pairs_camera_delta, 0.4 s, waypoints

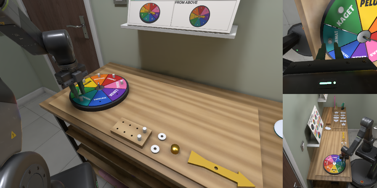R -272 -2 625, 5 79 61, 51 -54 67, 23. Base. Camera 444, -5 -79 -61

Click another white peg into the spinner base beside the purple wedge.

position x=+70 y=+2 z=-53 rotation rx=-0.1 ry=+0.0 rz=+0.0
